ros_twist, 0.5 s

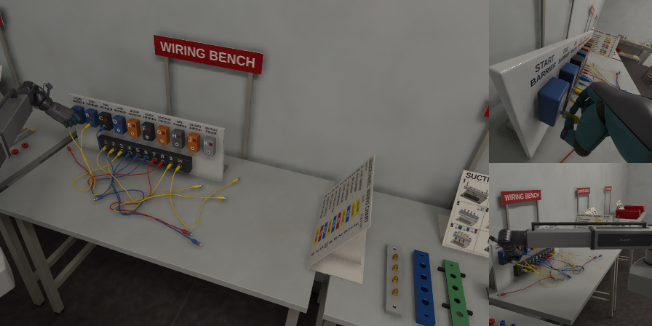R 710 453 166, 39 12 -91, 29 -96 0, 0, tips 18 36 105, 19 58 104, 7 33 70, -8 28 64, -18 31 57. Base. Camera -71 -984 1047, 68 44 -58, 58 -81 6

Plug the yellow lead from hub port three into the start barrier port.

twist: {linear: {x: 0.022, y: 0.012, z: -0.001}, angular: {x: 0.00, y: 0.00, z: 0.00}}
gripper: {position: 0.000}
thumb: {thumb_x: 0.000, thumb_y: 0.000, thumb_z: 0.000}
index: {index_x: 0.000, index_y: 0.000, index_z: 0.000}
middle: {middle_x: 0.000, middle_y: 0.000, middle_z: 0.000}
ring: {ring_x: 0.000, ring_y: 0.000, ring_z: 0.000}
little: {little_x: 0.000, little_y: 0.000, little_z: 0.000}
cmd_vel: {linear: {x: 0.000, y: 0.000}, angular: {z: 0.000}}
